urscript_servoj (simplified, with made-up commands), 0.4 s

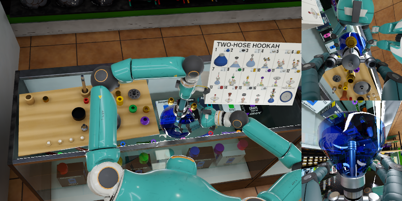R joints 62 55 -52 117 102 -36 -118, 408 33 86, 8 90 -42, -100 8 -2, 92, tips 0 -53 146, 12 63 147, -12 50 147. L joints 108 45 -66 97 -71 101 -104, 405 46 178, 1 0 -100, -100 4 -1, 108, tips 0 63 147, 12 -62 148, -12 -62 148. Torso joints 486. Base. Camera -257 95 1190, 54 6 -84, 22 -97 7
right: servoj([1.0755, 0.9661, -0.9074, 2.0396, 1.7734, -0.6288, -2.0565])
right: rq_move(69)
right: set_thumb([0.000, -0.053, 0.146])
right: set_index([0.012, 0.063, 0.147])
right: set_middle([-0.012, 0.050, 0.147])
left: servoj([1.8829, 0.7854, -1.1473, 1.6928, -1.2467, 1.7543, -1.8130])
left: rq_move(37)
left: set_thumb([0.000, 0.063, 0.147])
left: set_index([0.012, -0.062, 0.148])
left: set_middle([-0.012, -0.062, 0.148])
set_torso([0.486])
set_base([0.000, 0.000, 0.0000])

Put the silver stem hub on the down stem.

right: servoj([1.0712, 0.9605, -0.9165, 2.0340, 1.7678, -0.6327, -2.0611])
right: rq_move(98)
right: set_thumb([0.000, -0.034, 0.146])
right: set_index([0.012, 0.049, 0.150])
right: set_middle([-0.012, 0.035, 0.147])
left: servoj([1.8278, 0.7563, -1.0652, 1.6845, -1.2919, 1.8202, -2.6738])
left: rq_move(67)
left: set_thumb([0.000, 0.051, 0.148])
left: set_index([0.012, -0.052, 0.149])
left: set_middle([-0.012, -0.052, 0.149])
set_base([0.000, 0.000, 0.0001])
